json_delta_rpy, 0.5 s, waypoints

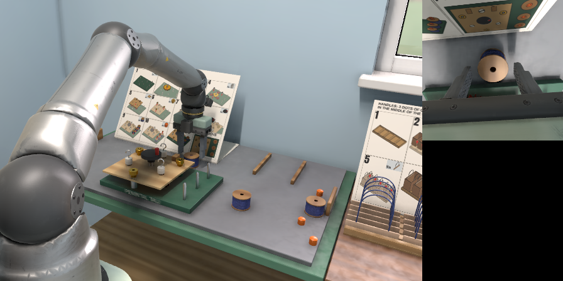R 701 130 60, 0 0 -100, 0 -100 0, 66. Base. Camera -250 -387 539, 84 40 -38, 44 -89 5

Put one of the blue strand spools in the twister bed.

{"arm": {"position": {"x": 0.0, "y": 0.0, "z": -24.0}, "grip": 0.59}, "base": {"forward": -0.1, "left": 0.0, "turn_left": 0.0}}
